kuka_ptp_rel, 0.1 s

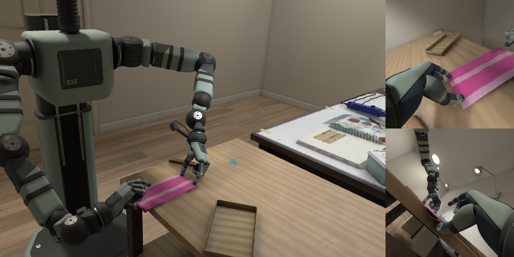R joints 50 17 85 37 -49 -72 -85, 508 -1 20, -1 90 -43, 0 43 90, 35, tips 13 7 105, 13 71 105, 5 36 62, -8 33 55. L joints 78 62 75 110 18 18 -48, 504 170 13, 0 -53 -85, -100 -1 0, 32, tips 12 -9 104, 12 -70 105, 6 -36 62, -8 -34 55. Torso joints 663. Camera 1144 -387 544, -69 61 -39, 64 76 5

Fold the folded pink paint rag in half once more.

R: PTP_REL {A1 0.19, A2 0.10, A3 -0.13, A4 0.16, A5 -0.09, A6 0.16, A7 0.20}
R: GRIP(35.1)
L: GRIP(32.2)
